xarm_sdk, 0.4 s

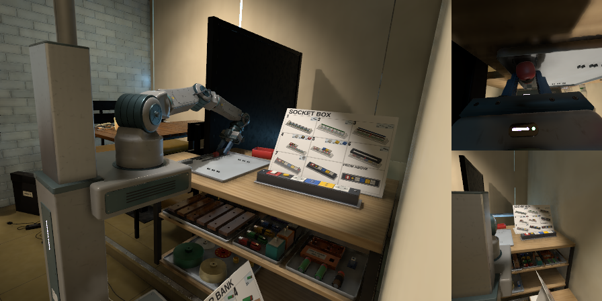R 593 125 26, -71 -3 -70, 5 -100 0, 37. Base. Camera -367 -729 323, 74 64 -22, 66 -75 5
arm.set_servo_cartesian([593.2, 125.5, 25.5, -180.0, 45.2, 2.8])
arm.set_gripper_position(283)
base.move(0.0, 0.0, 0.0)

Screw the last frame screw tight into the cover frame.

arm.set_servo_cartesian([593.3, 125.6, 26.4, -180.0, 45.2, 2.7])
arm.set_gripper_position(0)
